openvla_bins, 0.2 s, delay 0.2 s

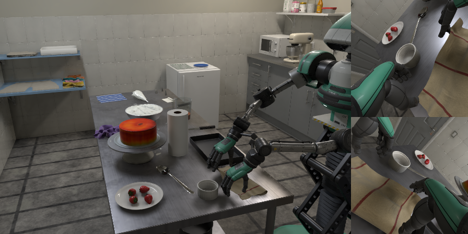R 221 232 1438, -7 95 29, -84 11 -54, 90, tips 8 -11 122, 21 104 125, 5 83 126, -12 107 122, -28 103 103. L 247 300 1261, 8 94 33, 100 -7 -5, 50, tips 15 -14 124, 21 -79 125, 4 -79 125, -12 -80 122, -28 -82 109. Base. Camera 1594, -1 -94 -34

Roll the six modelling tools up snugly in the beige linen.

128 128 128 128 128 128 240 128 128 128 128 128 128 128 128 128 128 128 128 128 128 128 128 128 128 128 128 128 134 128 128 128 128 128 128 128 128 128 128 128 128 128 128 128 128 128 128
